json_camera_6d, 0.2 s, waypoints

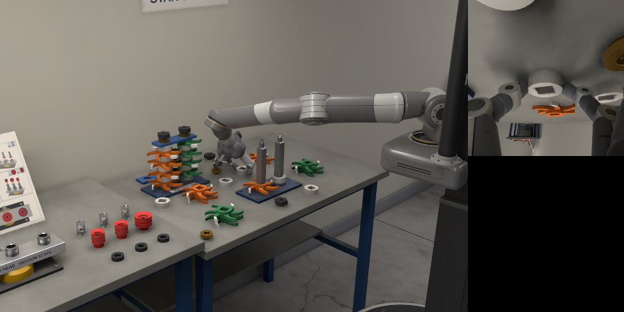R 30 47 2373, 32 63 71, -78 -26 58, 46, tips 0 -37 175, 30 113 166, 0 33 178, -30 116 164. Base. Camera 903, 1 -94 -35
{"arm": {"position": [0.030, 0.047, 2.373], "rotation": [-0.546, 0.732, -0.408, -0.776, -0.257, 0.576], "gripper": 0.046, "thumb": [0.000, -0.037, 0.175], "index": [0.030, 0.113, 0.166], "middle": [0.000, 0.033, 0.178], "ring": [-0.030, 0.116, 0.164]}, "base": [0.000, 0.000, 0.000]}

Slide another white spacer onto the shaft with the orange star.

{"arm": {"position": [0.029, 0.047, 2.373], "rotation": [-0.547, 0.731, -0.407, -0.776, -0.261, 0.575], "gripper": 0.032, "thumb": [0.000, -0.025, 0.173], "index": [0.030, 0.106, 0.171], "middle": [0.000, 0.016, 0.173], "ring": [-0.030, 0.108, 0.170]}, "base": [0.000, 0.000, 0.000]}
